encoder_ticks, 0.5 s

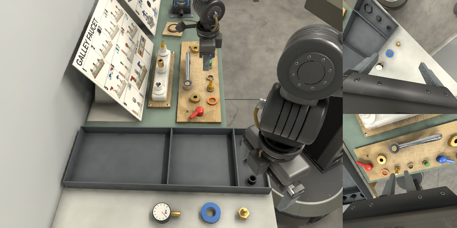R joints 105 29 -116 116 -68 3 24, 468 -208 123, 0 0 -100, -49 -87 0, 24. L joints 110 24 -110 78 -83 20 142, 602 250 239, 0 0 -100, 0 100 0, 110. Torso joints 785. Camera 838 406 761, -22 -58 -78, -90 42 -7
3237,2377,732,3368,1275,2086,2322,24,3304,2326,801,2936,1100,2279,3659,110,785

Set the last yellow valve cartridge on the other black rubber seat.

3176,2335,727,3353,1294,2029,2348,24,3304,2327,802,2938,1100,2278,3660,110,785
